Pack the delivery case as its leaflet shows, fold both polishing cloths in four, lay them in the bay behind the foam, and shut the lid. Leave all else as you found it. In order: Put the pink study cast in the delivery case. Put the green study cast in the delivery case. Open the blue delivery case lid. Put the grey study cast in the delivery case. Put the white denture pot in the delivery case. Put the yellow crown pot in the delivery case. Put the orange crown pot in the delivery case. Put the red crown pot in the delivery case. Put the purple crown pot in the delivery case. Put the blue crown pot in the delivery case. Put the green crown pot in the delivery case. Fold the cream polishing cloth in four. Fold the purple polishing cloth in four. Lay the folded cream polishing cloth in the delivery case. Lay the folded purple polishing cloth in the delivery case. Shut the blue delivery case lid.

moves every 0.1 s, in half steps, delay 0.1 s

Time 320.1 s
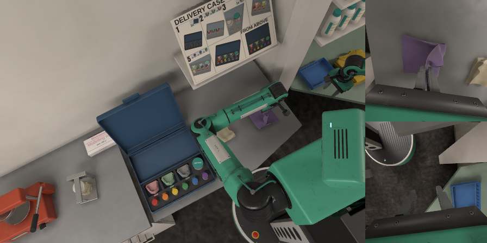C567 R641817411488599494456500590046e728735374 L563825392485599498411486456005e487773351

L522518507497500510500
L520518510497500510500e542490524
L522520507498500511500e541476528
L520522508498500511500e542480524
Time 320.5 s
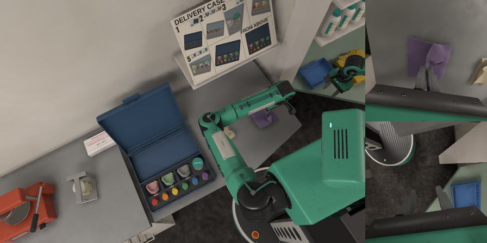C567 R641817411488599494456500590046e728735374 L567829394479598496412479457005e494772355

L520524508495500510500
L515520506496500508500
L509514501498502505500
hold
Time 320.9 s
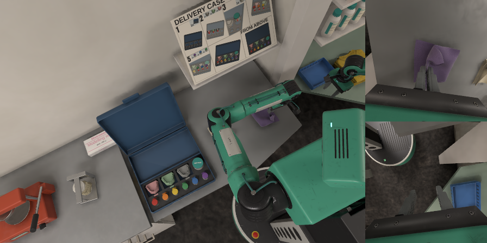C567 R642817411488599494456500590046e728735374 L571834396472596493414471457005e503771359

L499500498
hold
hold
L501500497501500502514
L504504499501500502513
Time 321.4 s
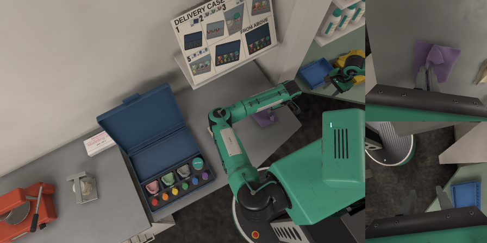C567 R641817411488599494456500590046e728735374 L571835396471595493414471458006e504771359

L511504502502498499500
L520502508
L530500513502500495500
L538498517
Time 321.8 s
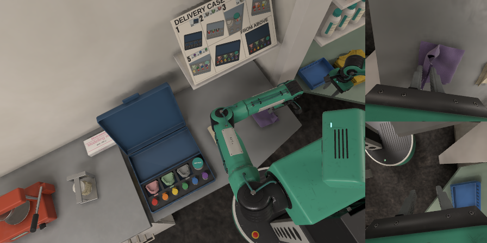C567 R641817411488599494456500590046e728735374 L575836398471596494414471457018e508772360

L537492515504500492500
L532482512507500489507
L515468506506500487500
L499456498505500483512e468484500
